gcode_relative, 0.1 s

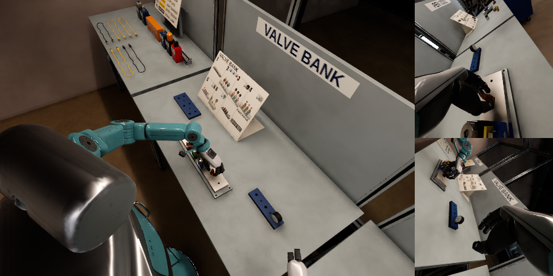R 481 -260 172, 50 19 -85, 45 78 44, 30, tips 15 24 125, 24 69 125, 6 69 125. L 458 210 59, -1 1 -100, -50 87 2, 20, tips 15 -30 124, 24 -64 126, 6 -65 125. Base. Camera 182 -229 977, 30 53 -79, 87 -49 0

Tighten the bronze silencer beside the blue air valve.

T1 G91 G1 X0.0 Y0.0 Z0.0 A0.0 B0.0 C0.0 S30.0
T2 G91 G1 X0.0 Y0.6 Z-0.2 A0.0 B-0.1 C10.9 S7.7
T2 M100 (index) 0.0 -2.4 0.0
